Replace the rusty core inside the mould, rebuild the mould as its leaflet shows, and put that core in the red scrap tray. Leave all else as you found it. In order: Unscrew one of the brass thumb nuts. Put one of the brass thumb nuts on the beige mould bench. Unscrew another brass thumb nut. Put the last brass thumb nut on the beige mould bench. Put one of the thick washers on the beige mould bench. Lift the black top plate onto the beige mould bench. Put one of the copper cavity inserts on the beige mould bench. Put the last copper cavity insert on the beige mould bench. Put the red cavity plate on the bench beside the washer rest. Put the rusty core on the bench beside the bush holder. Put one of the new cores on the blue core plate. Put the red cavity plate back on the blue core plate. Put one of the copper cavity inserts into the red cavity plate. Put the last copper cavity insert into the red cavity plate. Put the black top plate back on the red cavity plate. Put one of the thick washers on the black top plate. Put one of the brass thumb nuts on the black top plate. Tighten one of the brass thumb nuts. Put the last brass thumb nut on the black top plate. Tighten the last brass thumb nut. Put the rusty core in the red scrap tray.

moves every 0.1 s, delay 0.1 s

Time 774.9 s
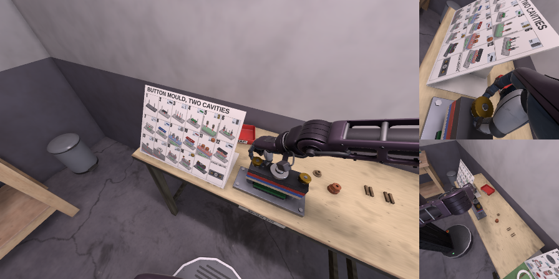C546 R539606329500600501440499580015t514520604i520558606m505537558r492534552l482533547e592529267

R497500497499520500500
R498500498500526500500t504524492m500500498r500500498l500501498
R498499498501528500500t507524492i497474489m500500498r500500498
R498500499501528500500
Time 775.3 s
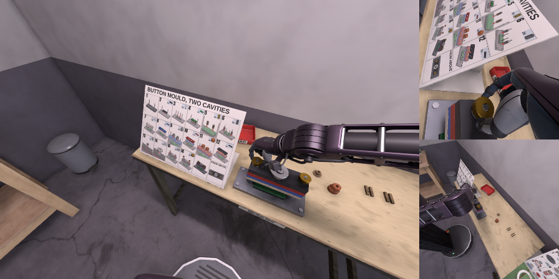C546 R539606329500600500459500591014t510521604i521557606m505537555r492534550l482534545e594532267

R498500499501528500500t511523492m500501498r499501499l500501499
R499500499500528500500t512524492i504476491
R496500498500526500500
R495499499500520500500
